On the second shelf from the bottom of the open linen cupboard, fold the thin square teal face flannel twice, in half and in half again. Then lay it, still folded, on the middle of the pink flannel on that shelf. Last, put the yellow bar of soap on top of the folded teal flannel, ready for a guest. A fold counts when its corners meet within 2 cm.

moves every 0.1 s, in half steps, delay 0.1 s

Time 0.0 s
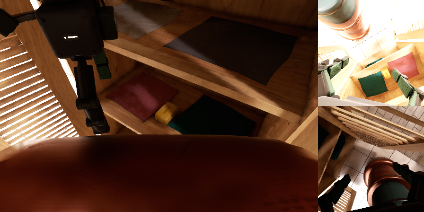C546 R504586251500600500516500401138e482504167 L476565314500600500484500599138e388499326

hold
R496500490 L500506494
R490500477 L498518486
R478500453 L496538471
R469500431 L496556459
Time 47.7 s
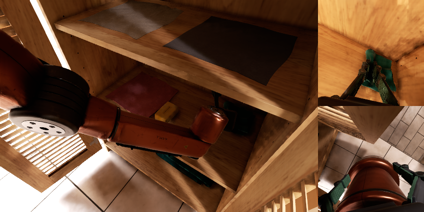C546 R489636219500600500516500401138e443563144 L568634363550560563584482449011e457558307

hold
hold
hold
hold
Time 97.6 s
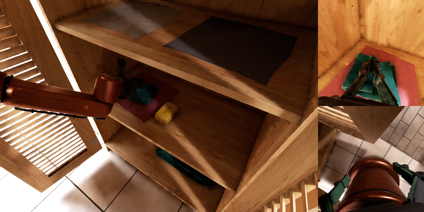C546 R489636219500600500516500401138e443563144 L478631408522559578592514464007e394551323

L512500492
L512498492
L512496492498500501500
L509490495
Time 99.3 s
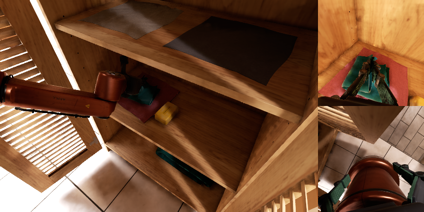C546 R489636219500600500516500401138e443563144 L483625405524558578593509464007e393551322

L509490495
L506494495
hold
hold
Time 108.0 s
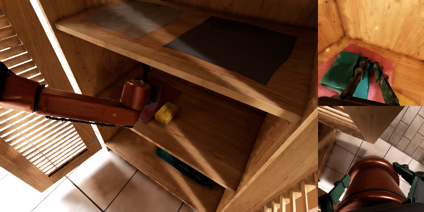C546 R489636219500600500516500401138e443563144 L500632400522560577592514463024e411557321

hold
L496500501500500500493
L493502504500500500486
L491502505
L490502504500500500484
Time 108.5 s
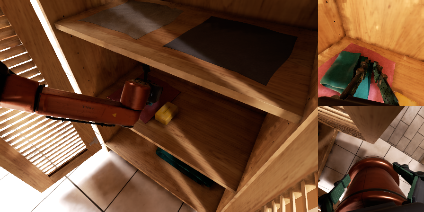C546 R489636219500600500516500401138e443563144 L499632400522560577592514463011e410556321

L491502502
L491502502
L494500502
hold
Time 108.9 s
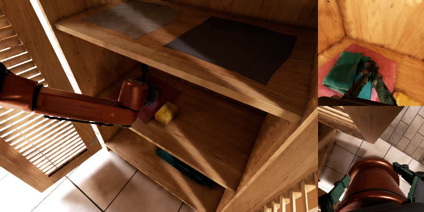C546 R489636219500600500516500401138e443563144 L498632401522560577592514463000e409556321

hold
hold
L500496500
L502492499
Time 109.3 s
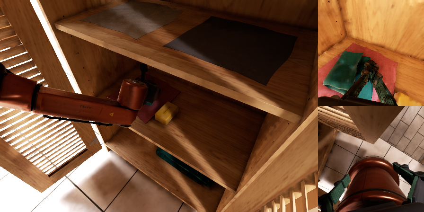C546 R489636219500600500516500401138e443563144 L497632401522560577592514463000e409556321

L504486499
L507484499
L516486500
L520492501
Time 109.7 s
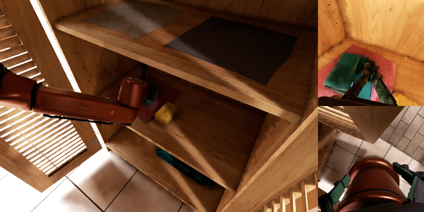C546 R489636219500600500516500401138e443563144 L499629401522560577592514463000e409556322

L522496504
L518502508
L514504509
L509504508500500500534
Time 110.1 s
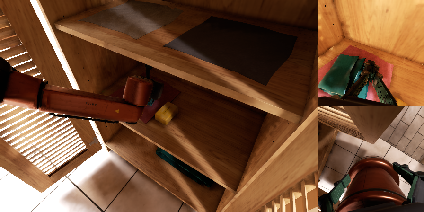C546 R489636219500600500516500401138e443563144 L503630402522560577592514464000e412556323

L502502506
hold
hold
hold
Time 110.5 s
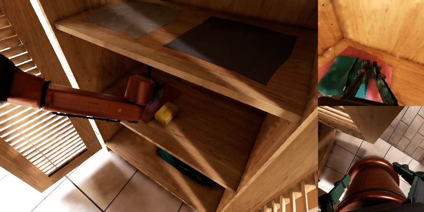C546 R489636219500600500516500401138e443563144 L503630403521560577592514464024e413556323

hold
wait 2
L500500500
L500502500
L498506501
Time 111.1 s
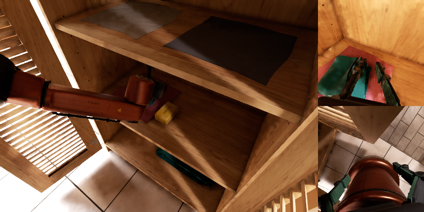C546 R489636219500600500516500401138e443563144 L503630403521560577592514464034e413556323

L498510501
L497512503
L497512503
L500508503
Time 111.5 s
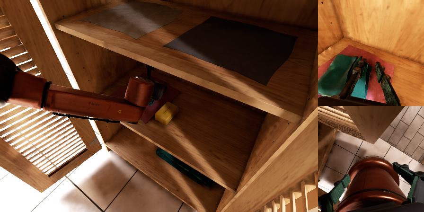C546 R489636219500600500516500401138e443563144 L502632403521560577592514464034e414556323

L501504502
L500502500
hold
hold
L500504500
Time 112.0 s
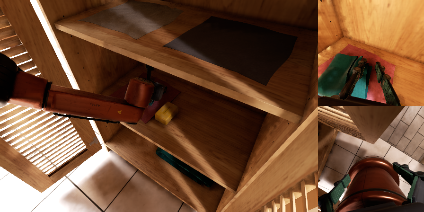C546 R489636219500600500516500401138e443563144 L502633403521560577592514464034e414556323

L500506500
hold
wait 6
L502500499501500502496
L504500499503498503492
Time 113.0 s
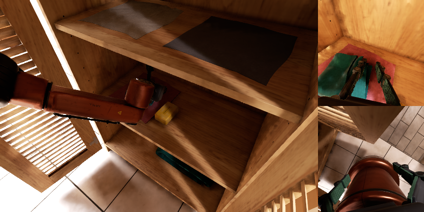C546 R489636219500600500516500401138e443563144 L502634403521560577592514464034e415556323

L506500498503498503500
L506500498503500503493
L506500498501500504500
L506500498501500504500
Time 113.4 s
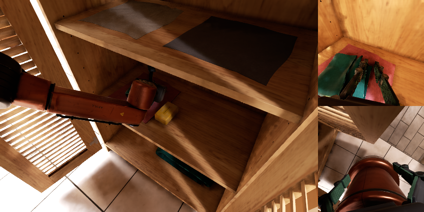C546 R489636219500600500516500401138e443563144 L503634403520559578592517464022e417557323

hold
L502498499501500502500
hold
hold
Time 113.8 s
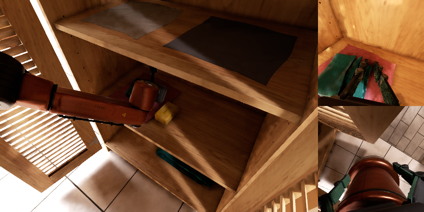C546 R489636219500600500516500401138e443563144 L504634403518559579592519465022e418557322

hold
L500502500
hold
L500502500
hold
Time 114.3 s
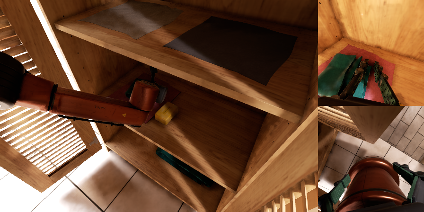C546 R489636219500600500516500401138e443563144 L504634403518559579592519465022e418557322

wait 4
L500502500498502501500
hold
L500500500498502501496
L502500499501500502500
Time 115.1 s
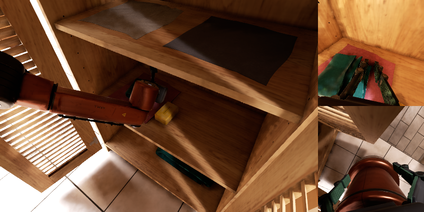C546 R489636219500600500516500401138e443563144 L504634403519559578591519464022e418557323

L504500499501500504493
L506500498502500506500
L506500498502500506497
L503500497502500506500
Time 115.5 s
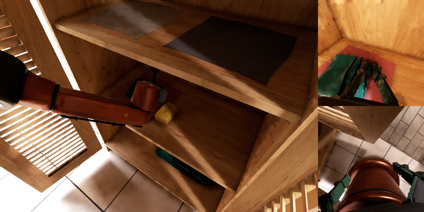C546 R489636219500600500516500401138e443563144 L505634402517559579591522464013e420557323

L504500499502500506500
hold
hold
hold
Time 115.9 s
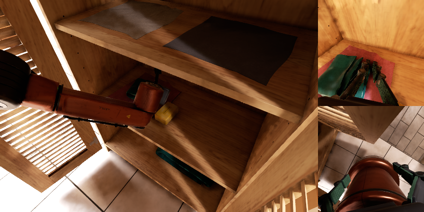C546 R489636219500600500516500401138e443563144 L505634402515558580590525464012e421557323

hold
hold
L500494500499500498500
L500486500
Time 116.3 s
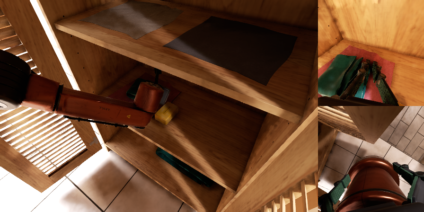C546 R489636219500600500516500401138e443563144 L505634402516559580590525464012e421557323

L499474498498500494500
L497466497498498491537
L493460492497498484500e460498490
L489456488496500480500
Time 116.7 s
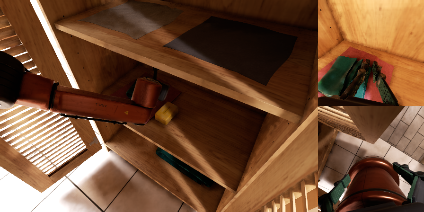C546 R489636219500600500516500401138e443563144 L505628402518559579591519464018e416557322

L483458480495500476500
L480464477493500474500
L480476480496500477500
L483486486500500484500
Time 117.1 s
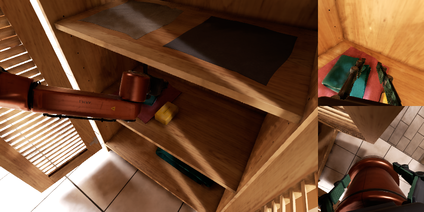C546 R489636219500600500516500401138e443563144 L501621398528558576593502464049e405556320

L491494492501500492500
hold
hold
hold
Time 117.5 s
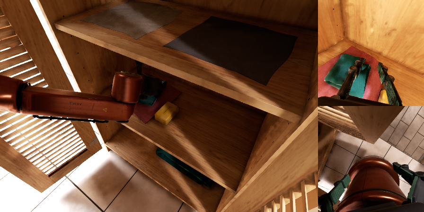C546 R489636219500600500516500401138e443563144 L500621397530557576593500464049e402555319

hold
L493498501
L484498500
L473498502
L466500503500502500500
L461502507
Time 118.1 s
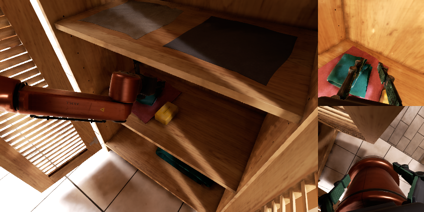C546 R489636219500600500516500401138e443563144 L496621397530558576593500464049e399554318

L463502509
L470502508
L478502506
L487502503
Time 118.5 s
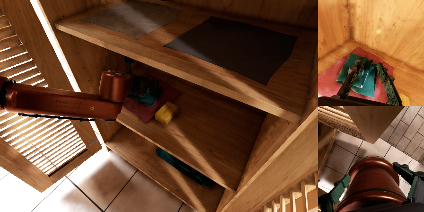C546 R489636219500600500516500401138e443563144 L490621399530557576593500463049e394553319

hold
hold
hold
hold
L500500500502500506484
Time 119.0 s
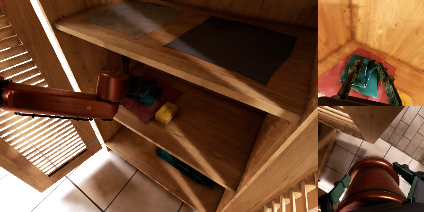C546 R489636219500600500516500401138e443563144 L490621399530557576593500463049e393552319

L498502501505500512500
L500504503507500520500
L498506504510498526500
L500504506511498530500
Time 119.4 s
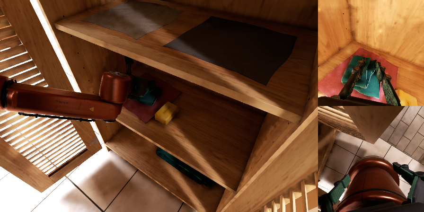C546 R489636219500600500516500401138e443563144 L489622400522557579592514464033e397553320

L498504504511498530500
L500504503508500527500
L500502503506500519500
L498502501504500510500
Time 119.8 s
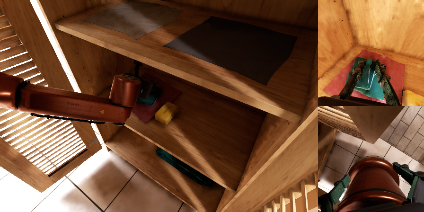C546 R489636219500600500516500401138e443563144 L489623400514556582589530465033e402554321

L500500500
hold
hold
hold
L510498499499498498490
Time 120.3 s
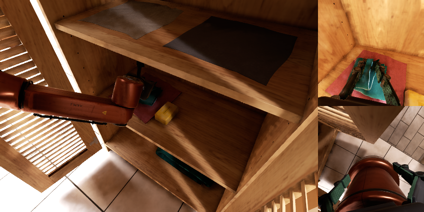C546 R489636219500600500516500401138e443563144 L489623400513555582588531465033e403554321

L523498499497498497500
L541498496496500493500
L553502497495500491500
L556510497494500490500
